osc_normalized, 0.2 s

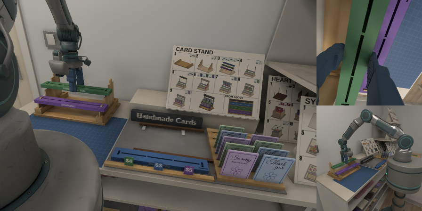R 652 -23 133, -8 3 -100, -92 37 8, 51. Base. Camera -216 -193 478, 86 -25 -45, -24 -97 8

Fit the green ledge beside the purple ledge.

[0.001, 0.001, -0.027, 0.000, 0.000, 0.000, 0.10, 0.000, 0.000, 0.000]
